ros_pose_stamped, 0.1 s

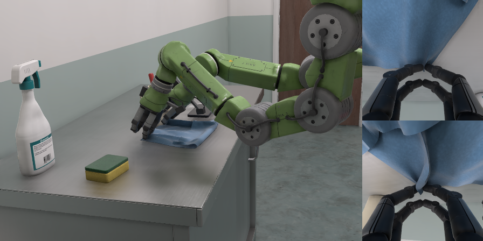R 670 324 24, 58 38 -72, -55 83 0, 1, tips 18 -10 143, 18 7 142, -18 6 142, -18 -6 142. L 574 443 20, 32 32 -89, -69 72 0, 0, tips 19 11 142, 18 -6 141, -18 -6 141, -18 6 141. Camera -566 916 400, 85 -45 -27, -48 -88 -4
right_pose: {position: {x: 0.6701, y: 0.3245, z: 0.0241}, orientation: {x: -0.269, y: 0.887, z: 0.107, w: 0.360}}
right_gripper: {position: 0.0008}
right_thumb: {thumb_x: 0.0180, thumb_y: -0.0099, thumb_z: 0.1434}
right_index: {index_x: 0.0184, index_y: 0.0069, index_z: 0.1421}
right_middle: {middle_x: -0.0184, middle_y: 0.0058, middle_z: 0.1421}
right_ring: {ring_x: -0.0184, ring_y: -0.0060, ring_z: 0.1417}
left_pose: {position: {x: 0.5735, y: 0.4429, z: 0.0198}, orientation: {x: -0.364, y: 0.902, z: 0.089, w: 0.214}}
left_gripper: {position: 0.0002}
left_thumb: {thumb_x: 0.0186, thumb_y: 0.0106, thumb_z: 0.1423}
left_index: {index_x: 0.0184, index_y: -0.0056, index_z: 0.1408}
left_middle: {middle_x: -0.0184, middle_y: -0.0065, middle_z: 0.1413}
left_ring: {ring_x: -0.0184, ring_y: 0.0064, ring_z: 0.1412}

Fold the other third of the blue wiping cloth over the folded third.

right_pose: {position: {x: 0.6684, y: 0.3264, z: 0.0226}, orientation: {x: -0.269, y: 0.887, z: 0.108, w: 0.359}}
right_gripper: {position: 0.0000}
right_thumb: {thumb_x: 0.0180, thumb_y: -0.0019, thumb_z: 0.1414}
right_index: {index_x: 0.0184, index_y: -0.0022, index_z: 0.1388}
right_middle: {middle_x: -0.0184, middle_y: -0.0028, middle_z: 0.1387}
right_ring: {ring_x: -0.0184, ring_y: 0.0032, ring_z: 0.1385}
left_pose: {position: {x: 0.5767, y: 0.4393, z: 0.0176}, orientation: {x: -0.364, y: 0.902, z: 0.087, w: 0.214}}
left_gripper: {position: 0.0000}
left_thumb: {thumb_x: 0.0186, thumb_y: 0.0066, thumb_z: 0.1423}
left_index: {index_x: 0.0184, index_y: -0.0016, index_z: 0.1408}
left_middle: {middle_x: -0.0184, middle_y: -0.0005, middle_z: 0.1403}
left_ring: {ring_x: -0.0184, ring_y: 0.0014, ring_z: 0.1402}
